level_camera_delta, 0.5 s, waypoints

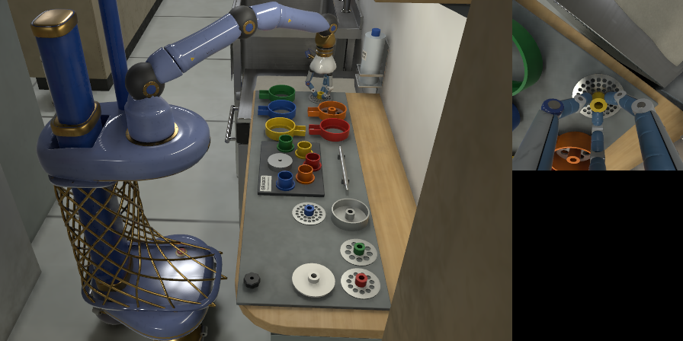R 237 850 1600, 0 100 0, 100 0 4, 22, tips 0 -18 147, 18 10 147, -16 9 147. Base. Camera 1742, 0 60 80, 100 0 0

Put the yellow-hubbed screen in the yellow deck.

R500501500500500500483t500506496i489494495m511494494 B500500500
